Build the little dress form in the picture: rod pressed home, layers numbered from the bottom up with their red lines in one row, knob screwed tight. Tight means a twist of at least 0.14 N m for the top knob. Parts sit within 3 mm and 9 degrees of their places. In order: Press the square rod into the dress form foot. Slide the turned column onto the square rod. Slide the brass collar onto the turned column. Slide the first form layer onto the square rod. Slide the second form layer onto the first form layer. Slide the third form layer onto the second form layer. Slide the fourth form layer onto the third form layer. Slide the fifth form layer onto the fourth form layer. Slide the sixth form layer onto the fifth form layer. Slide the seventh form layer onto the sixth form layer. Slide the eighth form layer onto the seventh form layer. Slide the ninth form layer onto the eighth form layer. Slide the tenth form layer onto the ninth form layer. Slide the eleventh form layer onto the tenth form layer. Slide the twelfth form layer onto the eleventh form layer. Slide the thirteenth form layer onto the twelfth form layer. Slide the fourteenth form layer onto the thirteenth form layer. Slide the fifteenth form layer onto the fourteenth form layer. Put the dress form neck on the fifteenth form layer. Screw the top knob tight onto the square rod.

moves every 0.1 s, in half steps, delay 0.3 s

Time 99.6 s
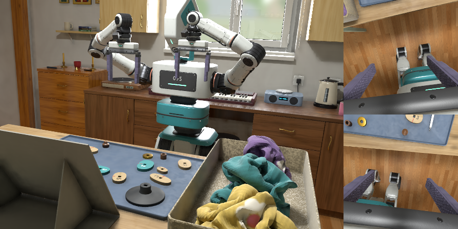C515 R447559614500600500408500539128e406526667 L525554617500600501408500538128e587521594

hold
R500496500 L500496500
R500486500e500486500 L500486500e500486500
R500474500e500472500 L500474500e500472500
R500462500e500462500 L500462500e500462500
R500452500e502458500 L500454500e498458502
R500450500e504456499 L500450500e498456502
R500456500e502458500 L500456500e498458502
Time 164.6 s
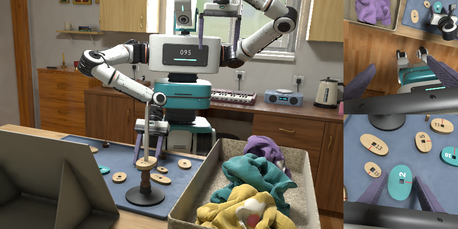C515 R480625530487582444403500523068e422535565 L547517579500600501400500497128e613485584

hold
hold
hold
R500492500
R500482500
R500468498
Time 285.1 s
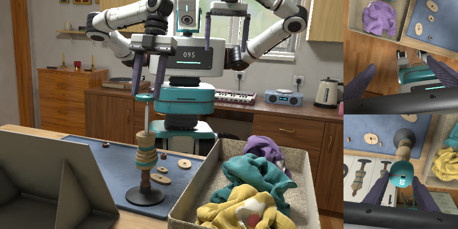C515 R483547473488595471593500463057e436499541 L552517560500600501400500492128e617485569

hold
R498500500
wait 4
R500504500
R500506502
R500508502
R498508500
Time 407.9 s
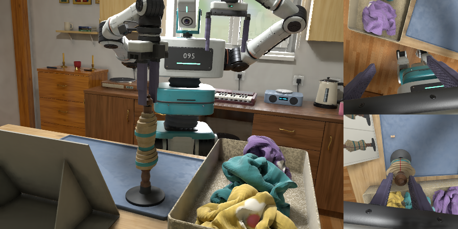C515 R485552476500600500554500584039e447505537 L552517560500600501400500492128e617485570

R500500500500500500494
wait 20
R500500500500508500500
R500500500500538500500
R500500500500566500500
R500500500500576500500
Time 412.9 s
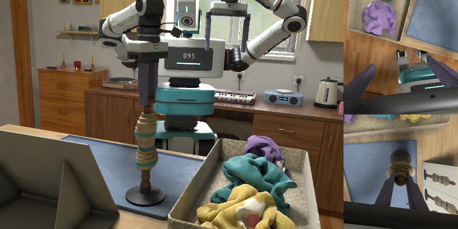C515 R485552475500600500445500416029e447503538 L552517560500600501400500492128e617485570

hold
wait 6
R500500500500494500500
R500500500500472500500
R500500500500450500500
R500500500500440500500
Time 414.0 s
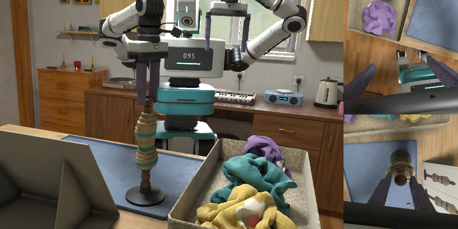C515 R485552475500600500445500416045e447503538 L552517560500600501400500492128e617485570

R500500500500440500500
R500500500500440500500
R500500500500440500500
R500500500500440500500
R500500500500438500500
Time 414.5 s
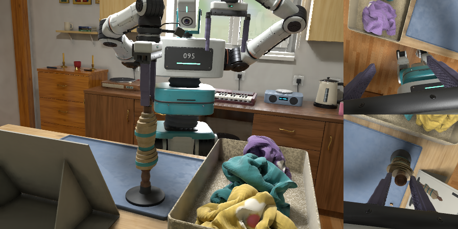C515 R485552475500600500486500401045e447504538 L552517560500600501400500492128e617485570

R500500500500438500500
R500500500500440500500
R500500498500440500500
R500500498500440500500
R500500500500440500500
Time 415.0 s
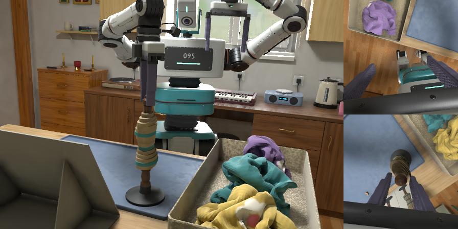C515 R485552475500600500543500410045e447504537 L552517560500600501400500492128e617485570

R502500502500440500500
R500500500500440500500
R500500500500440500500
R500500500500438500500
R498500500500438500500
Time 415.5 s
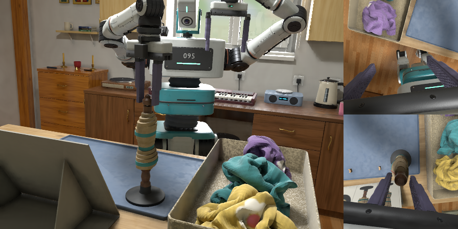C515 R485552475500600500585500448045e448505537 L552517560500600501400500492128e617485570

R498500500500440500500
R500500500500440500500
R500500500500440500500
R500500500500440500500
R500500500500440500500
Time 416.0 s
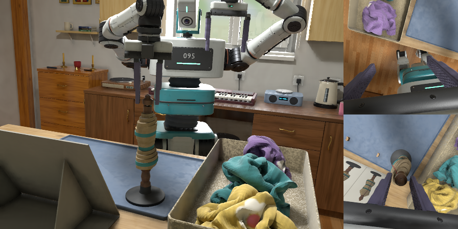C515 R485552476500600500600500504045e448505537 L552517560500600501400500492128e617485570

R500500500500440500500
R500500500500440500500
R500500500500440500500
R500500500500444500500
R500500500500468500500
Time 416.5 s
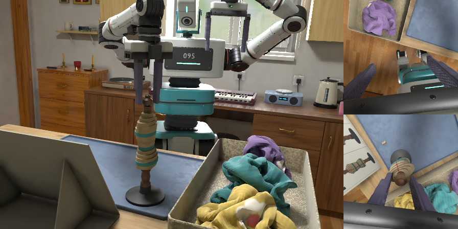C515 R485552476500600500582500558045e447506537 L552517560500600501400500492128e617485570

R500500500500490500500
hold
hold
hold
hold
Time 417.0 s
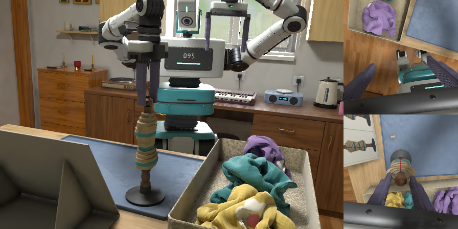C515 R485552476500600500554500584045e447506537 L552517560500600501400500492128e617485570

hold
R502500500500500500494
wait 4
R500500500500500500494
hold
R500500500500500500494
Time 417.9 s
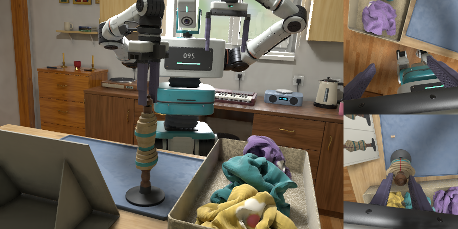C515 R485552476500600500555500584039e447506537 L552517560500600501400500492128e617485570

hold
R500500500500500500494
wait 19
R500500500500506500500
R500500500500532500500
R500500500500556500500
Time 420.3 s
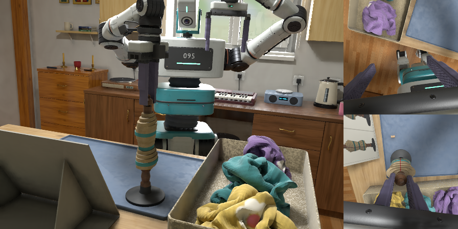C515 R485552476500600500555500584029e447506537 L552517560500600501400500492128e617485570

R500500500500566500500
R500500500500566500500
R500500500500566500500
R500500500500568500500
R500500500500568500500
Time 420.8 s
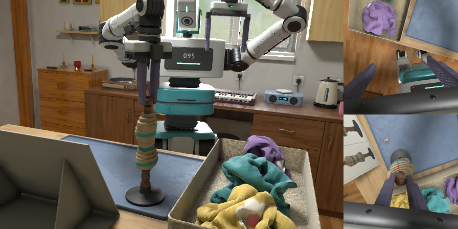C515 R485552476500600500580500560029e448506537 L552517560500600501400500492128e617485570

R500500500500566500500
R500500500500566500500
R500500500500566500500
R500500500500566500500
R500500500500568500500
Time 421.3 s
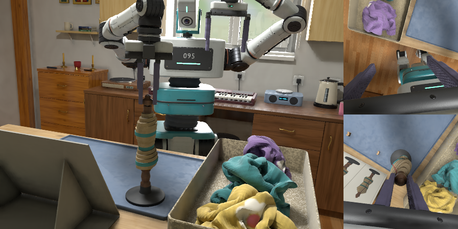C515 R485552476500600500600500500029e448506537 L552517560500600501400500492128e617485570

R500500500500568500500
R500500500500566500500
R500500500500560500500
R500500500500536500500
hold
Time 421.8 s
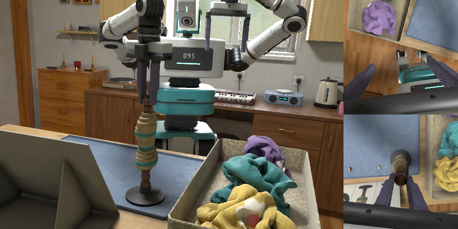C515 R485552475500600500580500440029e448505537 L552517560500600501400500492128e617485570

hold
R500500500500500500516
hold
hold
hold
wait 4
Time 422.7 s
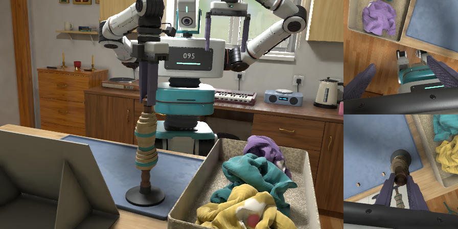C515 R485552475500600500560500420029e448505537 L552517560500600501400500492128e617485570

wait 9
R500500500500500500494
hold
hold
R500500500500500500494
hold
R500500500500500500494
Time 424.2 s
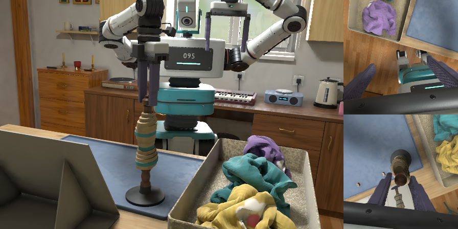C515 R485552475500600500560500420039e448505537 L552517560500600501400500492128e617485570

hold
R500500500500500500494
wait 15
R500500500500504500500
R500500500500514500500
R500500500500524500500
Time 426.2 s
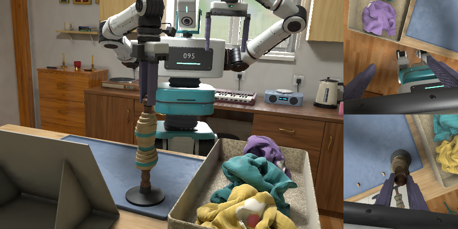C515 R485552475500600500560500420029e448505537 L552517560500600501400500492128e617485570

R500500500500530500500
R500500500500532500500
R500500500500530500500
R500500500500530500500
R500500500500530500500
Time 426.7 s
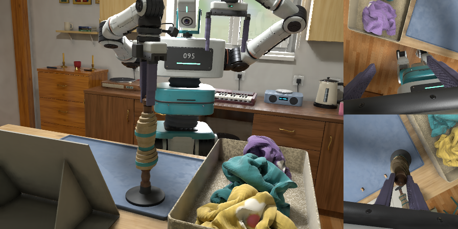C515 R485552475500600500546500411029e448505537 L552517560500600501400500492128e617485570

R500500500500530500500
R500500500500530500500
R500500500500530500500
R500500500500530500500
R500500500500530500500
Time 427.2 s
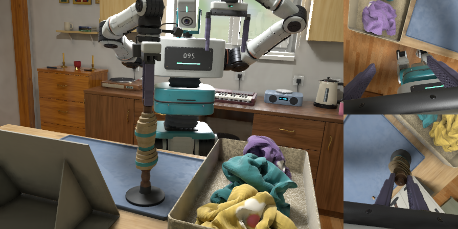C515 R485552475500600500519500402029e447505537 L552517560500600501400500492128e617485570

R500500500500530500500
R500500500500530500500
R500500500500530500500
R500500500500530500500
R500500500500530500500
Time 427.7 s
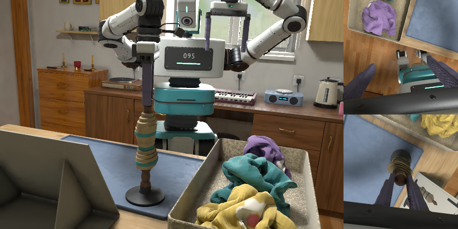C515 R485552475500600500490500400029e447505537 L552517560500600501400500492128e617485570

R500500500500528500500
R500500500500516500500
hold
hold
R500500500500500500516
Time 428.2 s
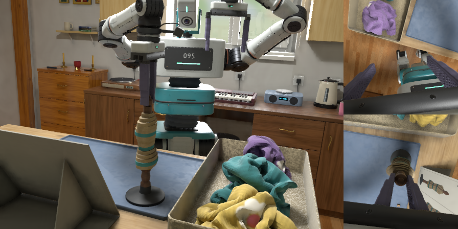C515 R485552475500600500462500407029e447505537 L552517560500600501400500492128e617485570

hold
hold
hold
hold
hold
hold
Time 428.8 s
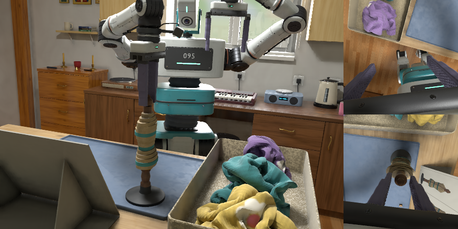C515 R485552475500600500461500408045e447505537 L552517560500600501400500492128e617485570

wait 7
R500500500500494500500
R500500500500472500500
R500500500500450500500
R500500500500440500500
R500500500500440500500
R500500500500440500500
R500500500500440500500
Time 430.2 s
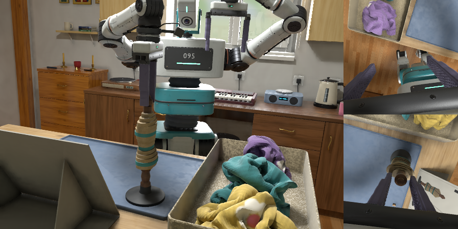C515 R485552475500600500480500402045e447505537 L552517560500600501400500492128e617485570

R500500500500440500500
R500500500500438500500
R500500500500438500500
R500500500500440500500
R500500500500440500500
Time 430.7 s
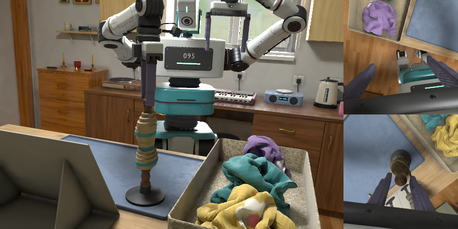C515 R485552475500600500537500407045e447505537 L552517560500600501400500492128e617485570

R500500500500440500500
R500500500500440500500
R500500500500440500500
R500500500500440500500
R500500498500440500500
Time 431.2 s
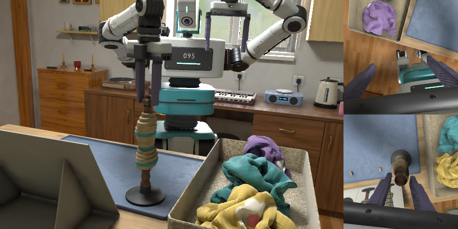C515 R485552475500600500582500443045e448506537 L552517560500600501400500492128e617485570

R502500498500440500500
R502500500500438500500
R500500500500438500500
R498500500500440500500
R500500500500440500500
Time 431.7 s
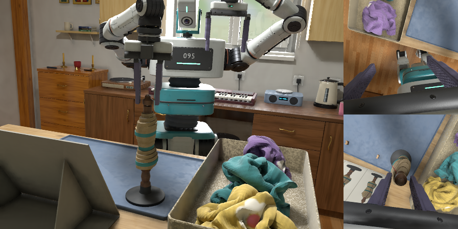C515 R485552475500600500600500497045e448506537 L552517560500600501400500492128e617485570

R500500500500440500500
R500500500500440498500
R500500500500440498500
R500500500500440500500
R498500500500440500500
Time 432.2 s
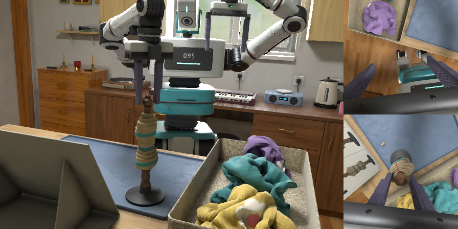C515 R485552476499600500585501553045e448506537 L552517560500600501400500492128e617485570

R500500500500444500500
R500500500500468500500
R500500500500490500500
hold
hold
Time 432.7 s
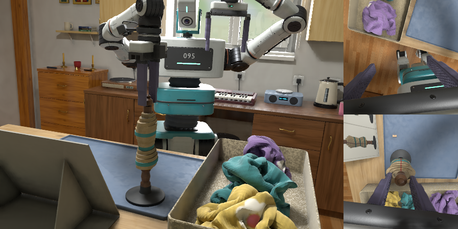C515 R485552476500600500543500590045e448507537 L552517560500600501400500492128e617485570

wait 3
R500500500500500500494
hold
hold
R500500500500500500494
hold
R500500500500500500494
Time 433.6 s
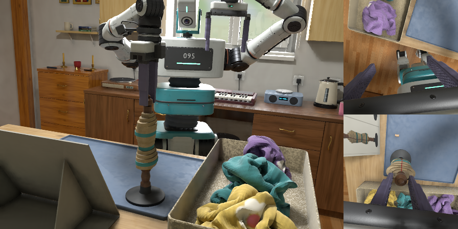C515 R485552476500600500539500592039e448507537 L552517560500600501400500492128e617485570

hold
R500500500500500500494
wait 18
R500500500500508500500
R500500500500536500500
R500500500500564500500
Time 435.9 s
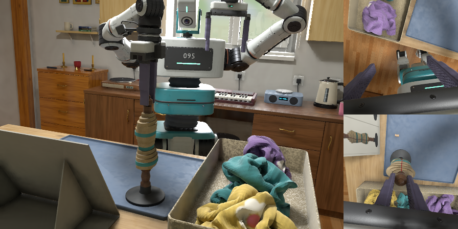C515 R485552476500600500539500592029e448507537 L552517560500600501400500492128e617485570

R500500500500578500500
R500500500500580500500
R500500500500578500500
R500500500500578500500
R500500500500578500500
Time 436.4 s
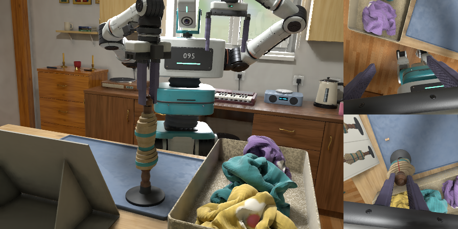C515 R485552476500600500578500563029e448507537 L552517560500600501400500492128e617485570

R500500500500578500500
R500500500500578500500
R500500500500578500500
R500500500500578500500
R500500500500578500500
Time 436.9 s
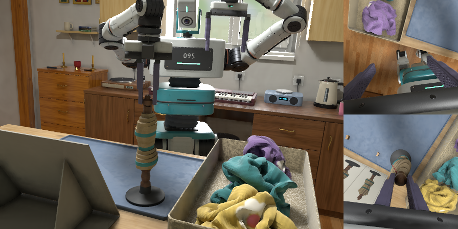C515 R485552476500600500600500493029e447506537 L552517560500600501400500492128e617485570

R500500500500578500500
R500500500500578500500
R500500500500578500500
R500500500500578500500
R500500500500578500500
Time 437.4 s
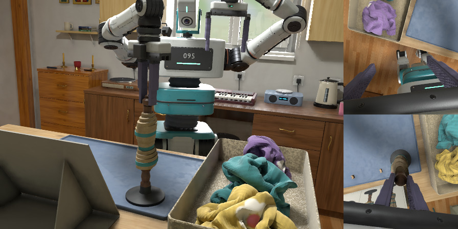C515 R485552475500600500569500427029e447506537 L552517560500600501400500492128e617485570

R500500500500578500500
R500500500500580500500
R502500500500580500500
R502500500500570500500
R500500500500540500500
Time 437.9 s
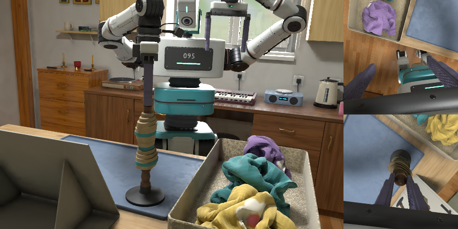C515 R485552475500600500501500400029e447506537 L552517560500600501400500492128e617485570

R500500500500514500500
hold
hold
R500500500500500500516
hold
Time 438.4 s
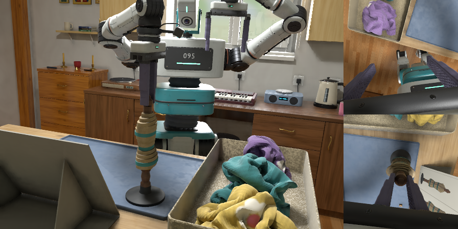C515 R485552475500600500460500408029e447505537 L552517560500600501400500492128e617485570

hold
hold
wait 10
R500500500500494500500
R500500500500472500500
R500500500500450500500
